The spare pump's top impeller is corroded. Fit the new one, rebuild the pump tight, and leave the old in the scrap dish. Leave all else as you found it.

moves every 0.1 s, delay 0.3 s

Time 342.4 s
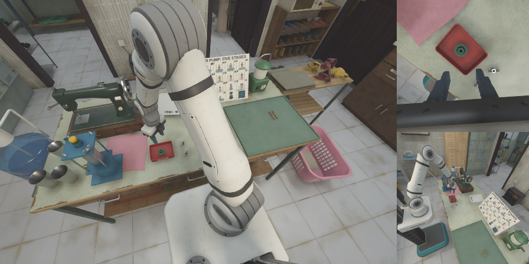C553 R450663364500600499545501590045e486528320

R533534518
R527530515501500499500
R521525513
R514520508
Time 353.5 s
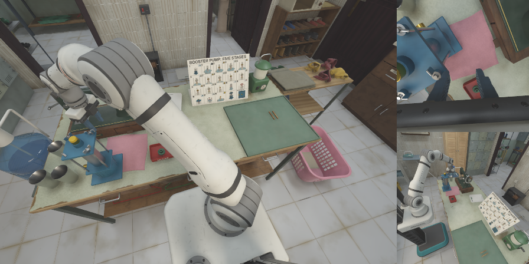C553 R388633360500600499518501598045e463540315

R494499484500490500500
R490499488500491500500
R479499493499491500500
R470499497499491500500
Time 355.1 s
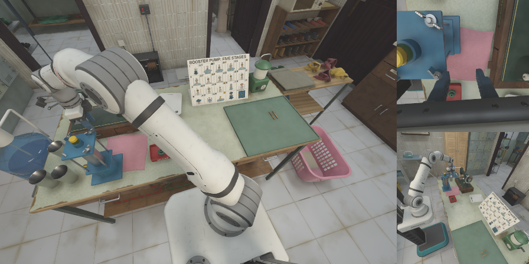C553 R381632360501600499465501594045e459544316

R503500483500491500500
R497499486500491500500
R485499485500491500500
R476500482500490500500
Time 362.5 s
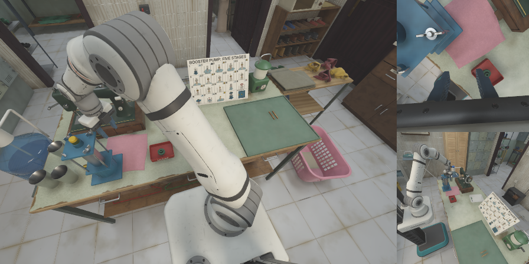C553 R406635352500600499538501592045e474529309

R548525505
R549525506500501500500
R550525506
R551524506
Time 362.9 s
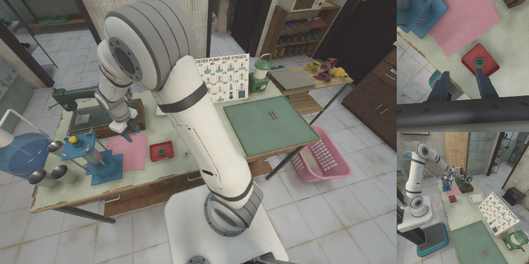C553 R427645354500600499539501592045e482525310

R551525505
R550526505
R549526504500501499500
R547528504
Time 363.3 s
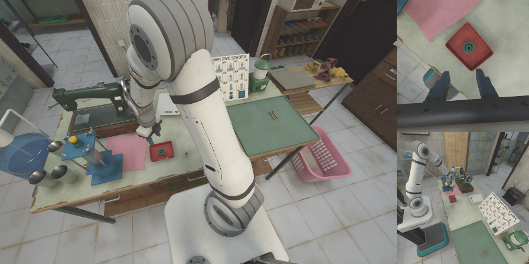C553 R448656357500600499540501592045e488524314

R545530504
R538534503
R529536503
R517534502500501500500
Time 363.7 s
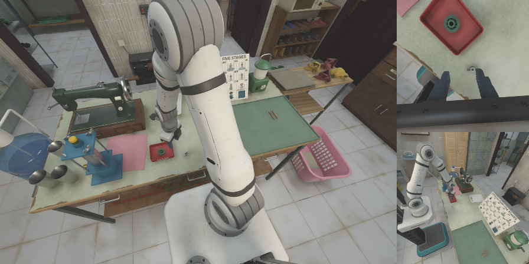C553 R468668359500600499541501591045e493526322

R508530501
R503524500
R501519500
R501511500
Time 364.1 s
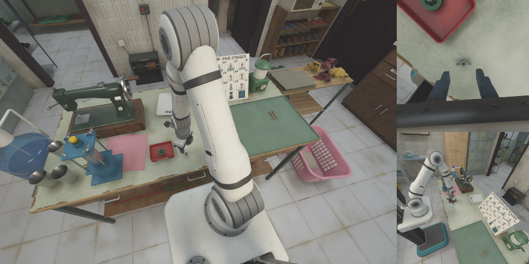C553 R479682360500600498541502591045e493533335

hold
hold
hold
R499507500
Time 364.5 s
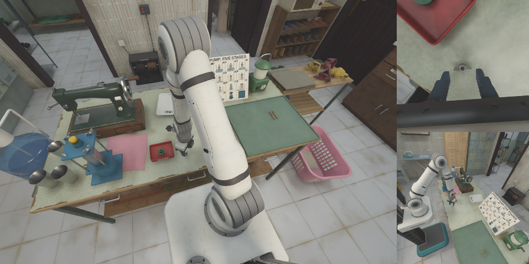C553 R480689360500600498541502591045e490540341

R498513500
R499515500
R500512500
R500509499
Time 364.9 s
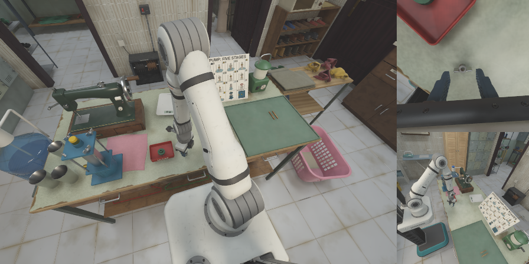C553 R479691360500600498542501591045e489541342

R500507500
R500505500
R500504500
hold
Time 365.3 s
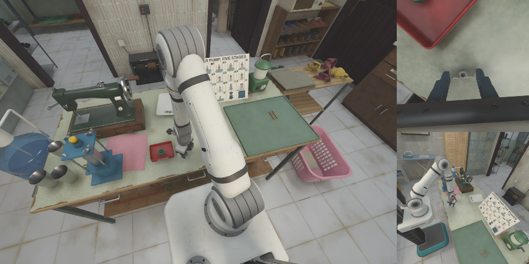C553 R479696360500600498541501591045e487545346

R500501500
R500500500501500500460
R500500500501500500460
R500499500500500500460
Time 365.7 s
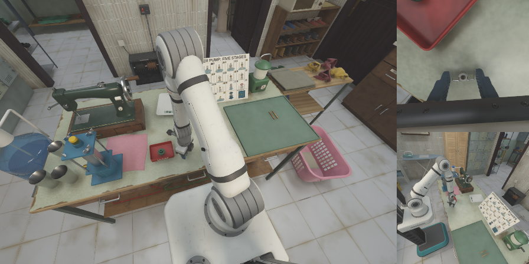C553 R479697360500600498542501591045e487547347

R500499500500500500464
R500498500500500500500
R501492499
R501485500
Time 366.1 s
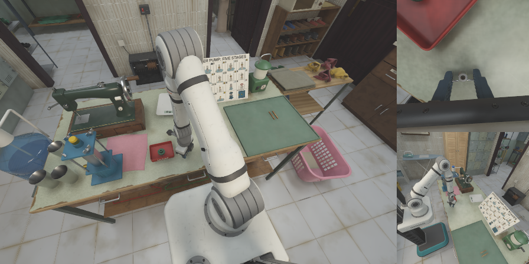C553 R479697360500600499541501591035e486547347

R500481500
R500482500
R500489500
R500496500
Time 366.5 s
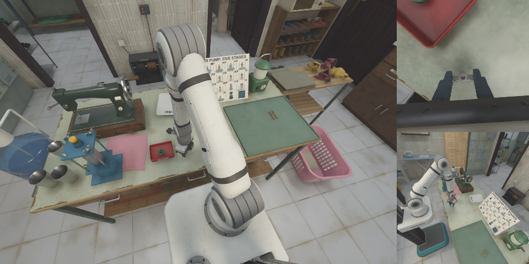C553 R479693360500600499541501591035e488544345

hold
hold
R500489500500497500500
R500479500500495500500
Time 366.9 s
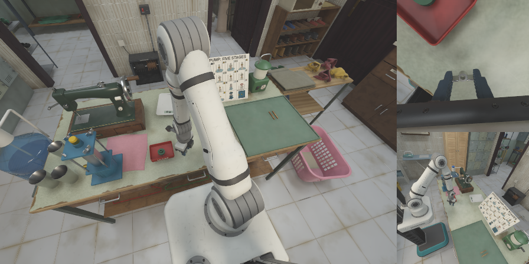C553 R479689360500600499541501591035e490540341

R496470497500494500500
R489466495500494500500
R478462492500494500500
R468460490500494500500
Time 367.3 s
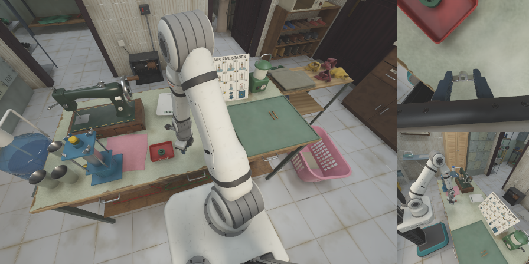C553 R479684360500600499537501593035e491536338

R460462488499494500500
R457466487499494500500
R455469486499494500500
R454470486500494500500
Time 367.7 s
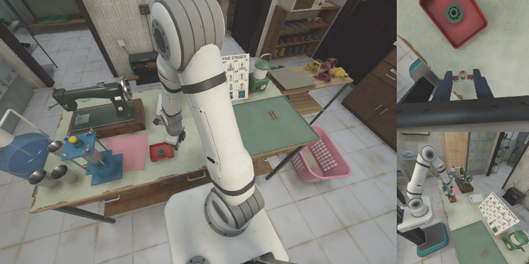C553 R468667356500600500529500596035e493526324

R454471485500494501500
R454472485500494501500
R454472485499494500500
R454472485499494500500
